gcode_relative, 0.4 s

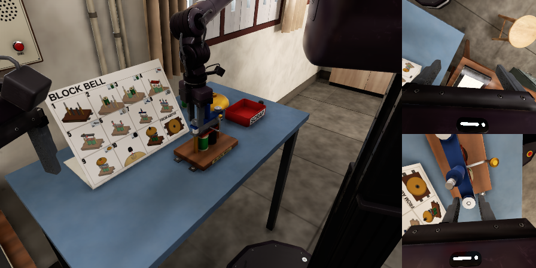R 402 -90 969, 0 0 -100, -81 58 0, 36. L 450 441 1158, 0 0 -100, 0 100 0, 110. Base. Camera 180 572 1382, 25 -79 -56, -96 -29 0

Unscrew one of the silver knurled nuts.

T1 G91 G1 X0.6 Y0.4 Z0.3 A-0.2 B0.0 C-24.1 S16.2
